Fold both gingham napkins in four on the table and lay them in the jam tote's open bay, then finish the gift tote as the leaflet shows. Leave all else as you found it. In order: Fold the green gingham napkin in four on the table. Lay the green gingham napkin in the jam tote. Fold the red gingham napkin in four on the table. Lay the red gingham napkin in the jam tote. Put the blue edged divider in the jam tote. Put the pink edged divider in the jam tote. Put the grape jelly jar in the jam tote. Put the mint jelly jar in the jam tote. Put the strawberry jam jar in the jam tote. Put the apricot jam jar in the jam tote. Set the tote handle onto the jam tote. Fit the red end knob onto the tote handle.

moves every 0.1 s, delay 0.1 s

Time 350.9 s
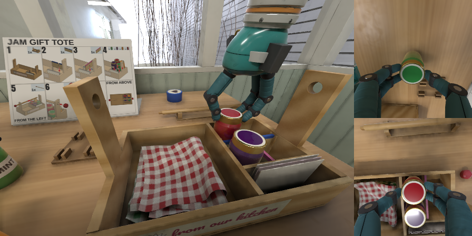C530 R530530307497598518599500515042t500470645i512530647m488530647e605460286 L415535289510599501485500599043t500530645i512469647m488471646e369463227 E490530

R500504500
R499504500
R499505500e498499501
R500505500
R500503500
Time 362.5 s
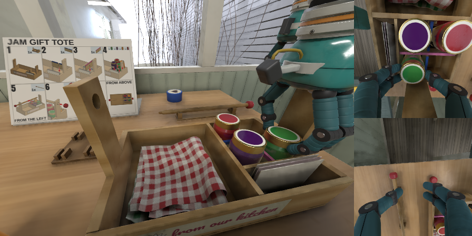C530 R579517343500600500515500401040t500471645i512528647m488528647e615455278 L550533294510599502485500599043t500530645i512469646m488472646e472468276 E490530

hold
hold
L500500500t500486497i500511498m500510498
Lt500498500i500502500m500502500
Lt500501500i500499500m500499500
Lt500502500i500498500m500498500
Lt500503500i500497500m500497500
hold
hold
Li500501500m500498500
Li500501500
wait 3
L499497500
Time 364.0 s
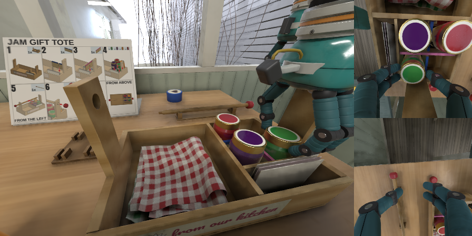C530 R579517343500600500515500401040t500471645i512528647m488528647e615455278 L550533294510599502485500599051t500535646i512466646m488467646e472468276 E490530

L499493500
L500487500
L500483499i500499500m500499500
L499481499
L497481500t500501500
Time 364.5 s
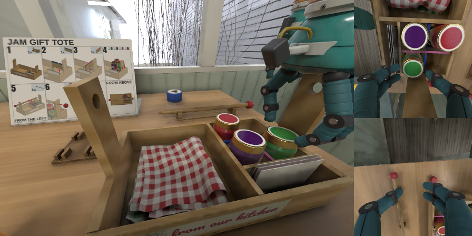C530 R579517343500600500515500401040t500471645i512528647m488528647e615455278 L550527294510599502485500599051t500535646i512466646m488466646e471465276 E490530

L495482501m500499500
L493483500
L494487500
L496492501
L498497500
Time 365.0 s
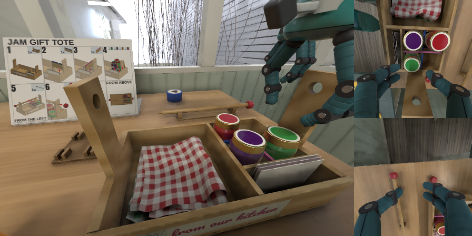C530 R579517343500600500515500401040t500471645i512528647m488528647e615455278 L547518294511599502485500599053t500536646i512466646m488466646e468459277 E490530

hold
hold
L494497501500502500500i500499500m500499500
L486493501500504500500t500502499i500498500
L479488502500505500500
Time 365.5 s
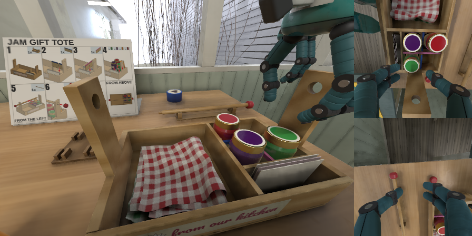C530 R579517343500600500515500401040t500471645i512528647m488528647e615455278 L545517294510599502487500599053t500536646i512465646m488465646e467459277 E490530

L473485501499507500500t500502500i500498500m500498500
L466483501499508500500
L461483500500509500500t500501500i500498500m500498500
L460483498500510500500t500501500
L460485496499510501500t500502500i500498500m500498500
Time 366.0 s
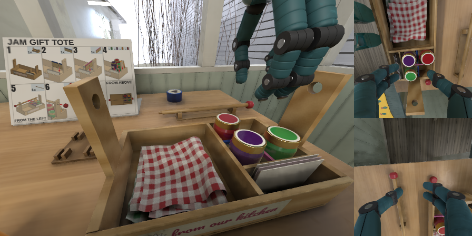C530 R579517343499600500515500401040t500471645i512528647m488528647e615455278 L528508295511599500501500600058t500538645i512463646m488463646e450455279 E490530

L460487494499510501500
L461487493500509500500t500502500i500498500m500497500
L459488492499509500500
L457489492499510500500t500502500i500497500m500497500
L457491492499510500500t500502500
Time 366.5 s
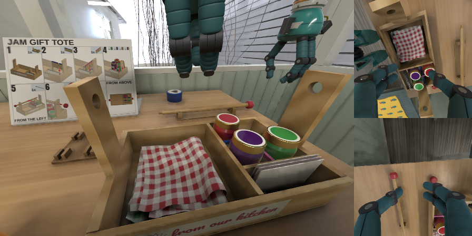C530 R579517343499600500515500401040t500471645i512528647m488528647e615455278 L505501291511599498519500598063t500540645i512461646m488460646e429452277 E490530

L458493491499509500500t500503500i500497500m500498500
L459494491500509500500
L460495491500509500500t500502500i500498500m500498500
L461496490499509500500
L462499487499509500500t500502500i500498500m500498500
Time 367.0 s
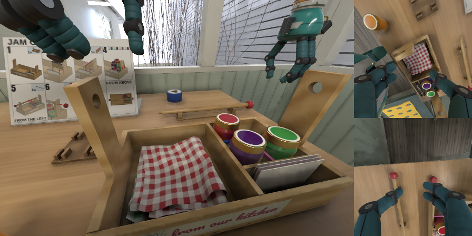C530 R579517343499600500515500401040t500471645i512528647m488528647e615455278 L482498287511599496536500593068t500543645i512458646m488458646e407453269 E490530

L461503484500509500500
L462507480500509500500t500502500i500498500m500498500
L463512476499509500500
L465517474499509500500i500498500m500498500
L469520475500509501500t500501500
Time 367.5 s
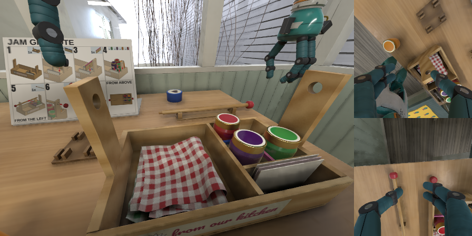C530 R579517343499600500515500401040t500471645i512528647m488528647e615455278 L461501276511599493552500585073t500546645i512456646m488456646e388456255 E490530

L472522477500509501500
L477525481499507500500
L482528485499505500500
L486531488500504500500
L489532490500503500500
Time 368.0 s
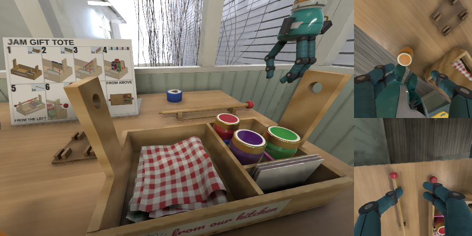C530 R579517343499600500515500401040t500471645i512528647m488528647e615455278 L448515266510599492563500578074t500546645i512455646m488455646e376462240 E490530

L493527492
L496520495500501501500
L499511498
hold
hold
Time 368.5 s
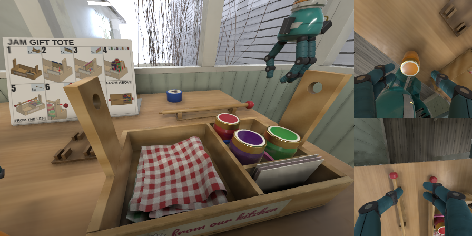C530 R579517343500600500515500401040t500471645i512528647m488528647e615455278 L445526263509599492565501576074t500546645i512455646m488455646e373467235 E490530

hold
L500501499
L500504498500500499500t500499500i500501500m500501500
L501507495
L501509494
L501510495t500496500i500504500m500504500
L500510497t500497500i500503500m500503500
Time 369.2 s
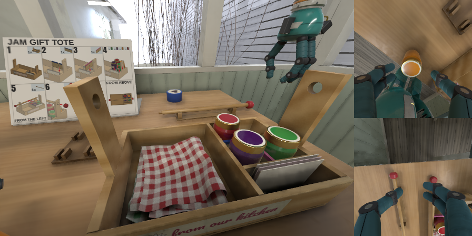C530 R579517343500600500515500401040t500471645i512528647m488528647e615455278 L446529261510599492565500576073t500546645i512455646m488455646e372469234 E490530

L500511499t500494500i500505500m500505500
L501510499t500499500i500501500m500501500
L501508500i500501500
L500506500
hold
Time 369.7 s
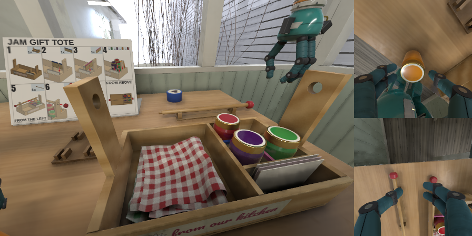C530 R579517343500600500515500401040t500471645i512528647m488528647e615455278 L446534260510599492565500576065t500541645i512459646m488459646e372472234 E490530

hold
hold
Lt500495500i500505500m500505500
hold
Lt500495500i500505500m500505500
Lt500495500i500505500m500505500
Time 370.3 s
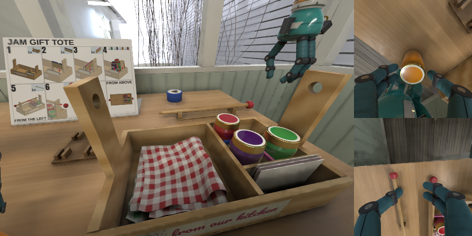C530 R579517343500600500515500401040t500471645i512528647m488528647e615455278 L446535260510599492565500576058t500538645i512463646m488463646e372472234 E490530

Lt500495500i500505500m500505500
Lt500495500i500505500m500505500
Lt500495500i500505500m500505500
Lt500499500i500505500m500505500
Lt500499500i500501500m500501500
Lt500491498i500506499m500506499
Lt500482495i500512497m500511497
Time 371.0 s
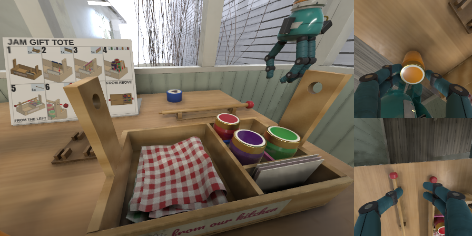C530 R579517343500600500515500401040t500471645i512528647m488528647e615455278 L446535260510599492565500576047t500533646i512469647m488469647e372472234 E490530

Lt500476493i500517496m500516496
Lt500478493m500516496
Lt500478493i500518496m500517496
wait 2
L500492501
L500484502
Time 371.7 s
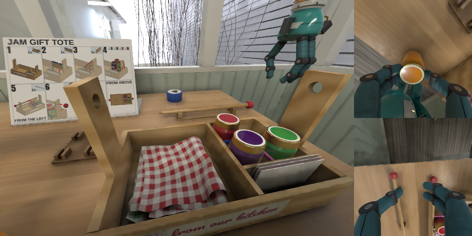C530 R579517343500600500515500401040t500471645i512528647m488528647e615455278 L446535260510599491565500576043t500530645i512470647m488470646e372472234 E490530

L499478506
L498475510e501484503
L499476521e505487509
L501480532e509493516
L502483540
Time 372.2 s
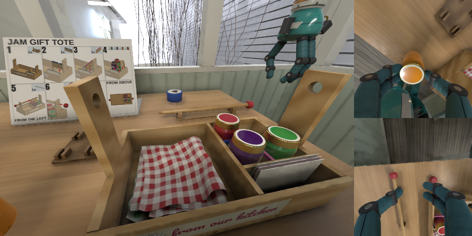C530 R579516343500600500515500401040t500471645i512528647m488528647e615455278 L446523267510599492565500576043t500530645i512470647m488470646e373466236 E490530

L502486544
L505486544501500500500
L508486540
L514485536
L521484534
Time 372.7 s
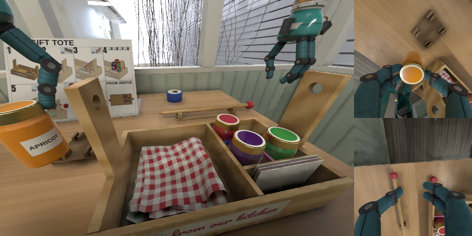C530 R579517343500600500515500401040t500471645i512528647m488528647e615456278 L449515290510599492565500576043t500530645i512470647m488470646e382466249 E490530

L527484532
L531485530
L535488526
L537490521
L539492514
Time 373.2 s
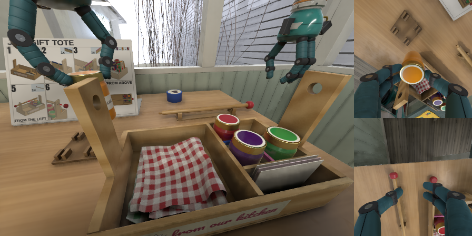C530 R579517343500600500515500401040t500471645i512528647m488528647e615456277 L466508306510599492565500576043t500530645i512470647m488470646e399464265 E490530

L539494509
L540495506
L542495506
L543495506
L543497507
